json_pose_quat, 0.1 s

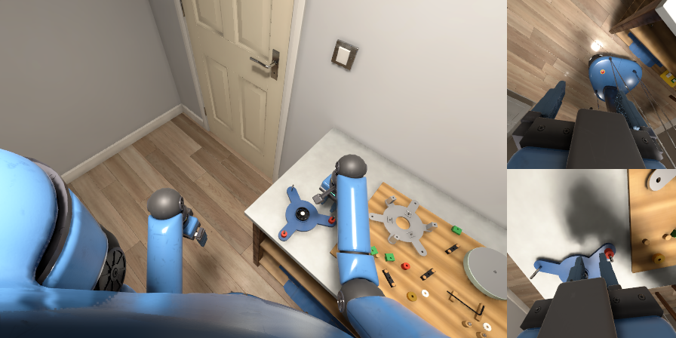R 522 -116 77, 0 0 -100, -49 -87 0, 30. L 263 286 111, 0 0 -100, 0 -100 0, 94. Base. Camera 97 20 836, 53 17 -83, 31 -95 0
{"right": {"position": [0.522, -0.116, 0.077], "rotation": [0.000, -0.967, 0.253, -0.001], "gripper": 0.030}, "left": {"position": [0.263, 0.286, 0.111], "rotation": [0.001, -1.000, 0.000, 0.000], "gripper": 0.094}, "base": [0.000, 0.000, 0.000]}

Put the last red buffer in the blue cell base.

{"right": {"position": [0.515, -0.133, 0.084], "rotation": [0.000, -0.968, 0.249, -0.001], "gripper": 0.033}, "left": {"position": [0.264, 0.287, 0.110]}}
